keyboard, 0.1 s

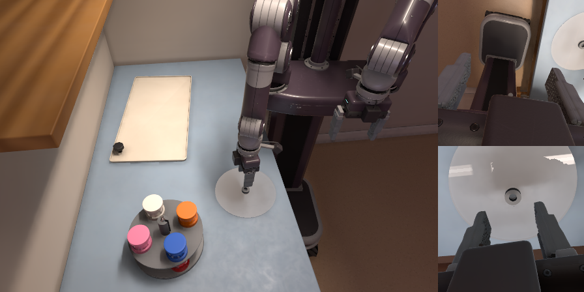R 88 759 602, -1 100 0, -21 0 98, 56. L 356 530 562, 0 100 0, -100 0 0, 94. Base. Camera 853, 0 72 70, 100 0 0

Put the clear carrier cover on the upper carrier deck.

R> d2 f6 w1
